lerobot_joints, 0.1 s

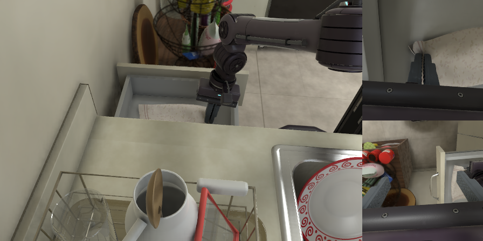R joints 146 11 -102 97 -84 55 173, 375 9 1113, 0 0 -100, 0 100 0, 110. L joints -66 143 51 106 -65 0 65, 502 223 802, 17 13 -98, 99 -1 17, 3. Torso joints 621. Camera 536 825 1490, 5 -65 -76, -100 -9 1
{"right_j1.pos": 146.3, "right_j2.pos": 10.6, "right_j3.pos": -102.1, "right_j4.pos": 96.7, "right_j5.pos": -84.0, "right_j6.pos": 54.6, "right_j7.pos": 172.9, "right_grip.pos": 100, "left_j1.pos": -66.5, "left_j2.pos": 143.0, "left_j3.pos": 50.9, "left_j4.pos": 105.6, "left_j5.pos": -64.6, "left_j6.pos": -0.5, "left_j7.pos": 64.6, "left_grip.pos": 2, "t1.pos": 621.2}

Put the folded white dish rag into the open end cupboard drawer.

{"right_j1.pos": 146.2, "right_j2.pos": 10.7, "right_j3.pos": -102.0, "right_j4.pos": 96.8, "right_j5.pos": -83.9, "right_j6.pos": 54.5, "right_j7.pos": 173.0, "right_grip.pos": 100, "left_j1.pos": -66.4, "left_j2.pos": 143.7, "left_j3.pos": 47.7, "left_j4.pos": 106.8, "left_j5.pos": -62.0, "left_j6.pos": 1.0, "left_j7.pos": 66.2, "left_grip.pos": 5, "t1.pos": 622.1}
